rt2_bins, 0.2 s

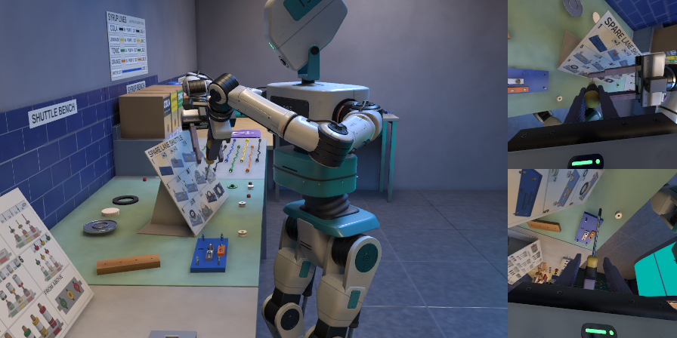R 404 -35 245, 17 66 -73, -97 26 0, 54. L 414 -1 275, -17 -65 -74, -19 -71 67, 29. Base. Camera 1031 1238 565, -51 -83 -24, -85 52 -1

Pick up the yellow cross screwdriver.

0 126 121 136 128 128 128 147 128 128 128 128 128 128 255 128 128 128
